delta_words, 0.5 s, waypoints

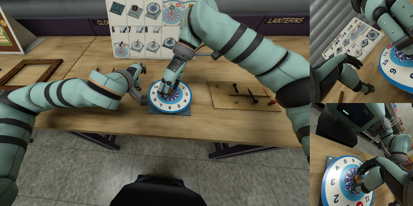R 44 286 234, 0 100 0, -73 0 -68, 38, tips 13 14 104, 20 65 105, 5 65 105. L -64 291 297, 9 91 39, -21 40 -89, 60, tips 13 -3 104, 18 -75 105, 4 -75 105. Base. Camera 330, -3 84 54, 100 4 0

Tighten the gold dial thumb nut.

R right 2 away 1 tipaway 0 close 1t500500500i500499500m500501499 L right 0 open 1t500500500i501500500m500501500 B500500500
